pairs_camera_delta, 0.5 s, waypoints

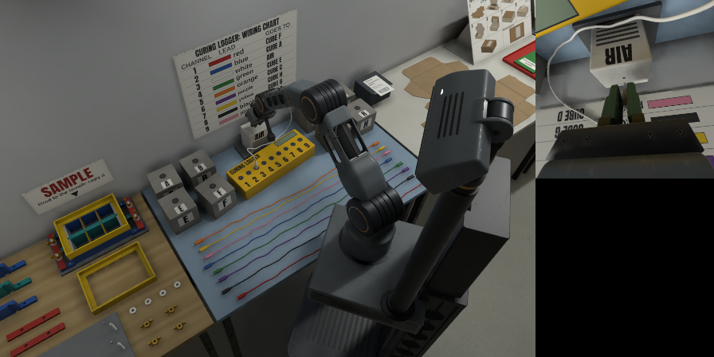R -44 -216 1562, -24 22 94, -84 44 -32, 11. Base. Camera 1242, -4 -62 -78

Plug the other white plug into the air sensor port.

position x=+1 y=+8 z=+10 rotation rx=+0.1 ry=+0.2 rz=-0.1 grip=-11 | base forward=+0 left=+0 turn_left=+0.0
